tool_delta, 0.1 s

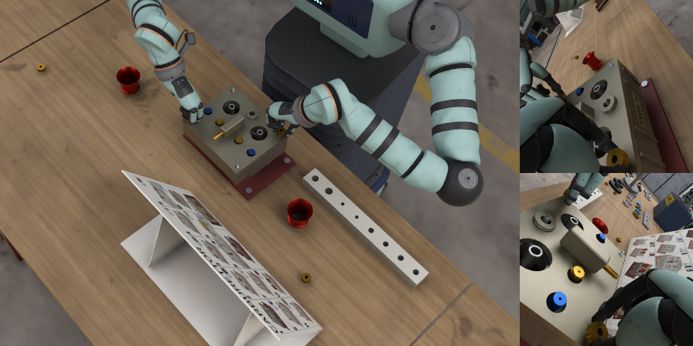R -77 1221 851, 0 100 0, 57 0 -82, 5, tips 6 26 105, 17 50 105, 5 38 58. L 118 1218 823, 0 100 0, 92 0 -40, 8, tips 13 -23 104, 13 -50 106, 5 -38 52. Base. Camera 2143, 5 86 50, 100 -6 0

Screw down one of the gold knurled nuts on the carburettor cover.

R500500500500500500495t510511496i498490497m500500500 L500499500500500500492t502489497i501509497m500500500 B500500500
